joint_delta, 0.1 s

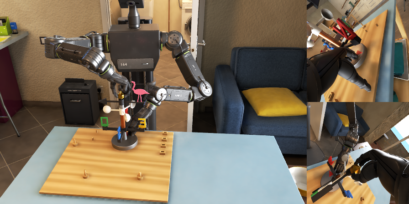R joints 104 31 -97 81 133 -73 -62, 513 -51 261, 0 -2 -100, -30 95 -2, 22, tips 12 23 104, 20 58 106, 5 57 105, -8 34 48, -18 34 44. L joints 28 30 -51 118 33 -63 7, 451 12 38, 15 -7 -99, -59 79 -15, 81, tips 13 10 103, 18 -89 104, 4 -90 105, -11 -90 102, -24 -88 86. Torso joints 722. Base. Camera 1603 69 797, -88 1 -47, 3 100 -2

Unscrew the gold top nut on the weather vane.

R519454459428575423342485t502512497i498491498m500493498r499501499l500501499 L504497498493505489501491t500500500i500500500m500510502 T498 B500500500
